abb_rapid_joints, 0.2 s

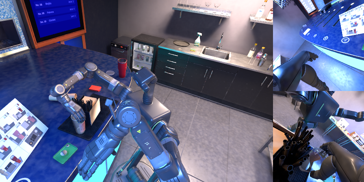R joints 128 53 -122 93 -32 89 87, 377 -248 149, 2 1 -100, -58 81 0, 76, tips 16 5 124, 20 96 125, 3 95 125, -12 91 122, -27 92 108. L joints 124 43 -62 82 84 -115 37, 427 270 417, -1 0 -100, -100 0 1, 96, tips 15 12 123, 21 -106 124, 4 -106 125, -13 -107 122, -28 -104 102. Torso joints 396. Base. Camera 518 572 948, -49 -64 -59, -83 56 7
T_ROB_R: MoveAbsJ [127.6,53.3,-121.9,93.1,-32.0,89.5,86.8], vmax, fine, tool0;
T_ROB_R: g_MoveTo 75.8;
T_ROB_R: Set_thumb [15.8,4.6,124.5];
T_ROB_R: Set_index [20.3,96.2,125.2];
T_ROB_R: Set_middle [3.1,94.7,125.4];
T_ROB_R: Set_ring [-12.3,90.6,121.6];
T_ROB_R: Set_little [-27.3,92.1,107.8];
T_ROB_L: MoveAbsJ [123.7,43.5,-62.0,82.5,84.1,-115.3,37.3], vmax, fine, tool0;
T_ROB_L: g_MoveTo 96.0;
T_ROB_L: Set_thumb [15.1,12.0,123.1];
T_ROB_L: Set_index [21.1,-105.7,124.2];
T_ROB_L: Set_middle [4.0,-106.2,125.3];
T_ROB_L: Set_ring [-12.5,-106.9,121.5];
T_ROB_L: Set_little [-28.1,-104.4,102.2];
Set_torso [395.6];
Set_base [0.0,0.0,0.0];

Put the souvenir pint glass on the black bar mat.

T_ROB_R: MoveAbsJ [127.5,53.4,-121.9,93.0,-31.9,89.5,86.8], vmax, fine, tool0;
T_ROB_R: g_MoveTo 61.0;
T_ROB_R: Set_thumb [16.8,26.6,122.5];
T_ROB_R: Set_index [19.8,84.2,126.7];
T_ROB_R: Set_middle [4.1,86.7,125.4];
T_ROB_R: Set_ring [-12.3,90.5,121.6];
T_ROB_R: Set_little [-27.3,91.6,108.3];
